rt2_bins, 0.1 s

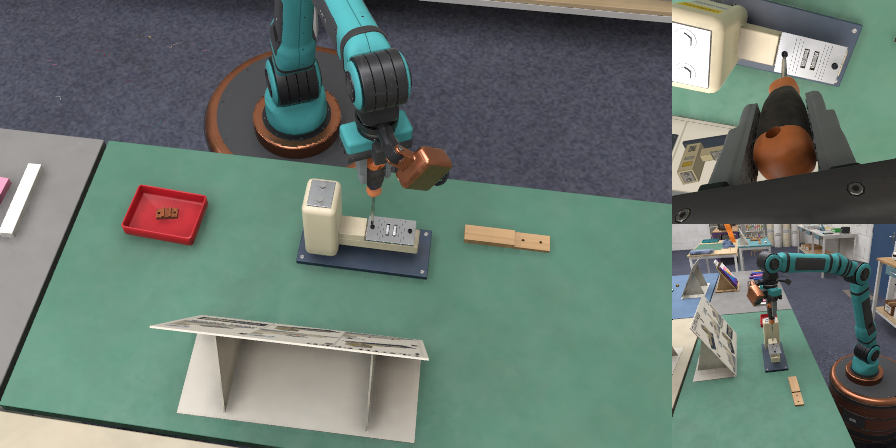R 722 288 251, 1 0 -100, -43 90 0, 33. Camera 1518 351 1295, -54 -9 -83, -14 99 -2

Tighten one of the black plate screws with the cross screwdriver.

0 129 127 128 128 129 168 252
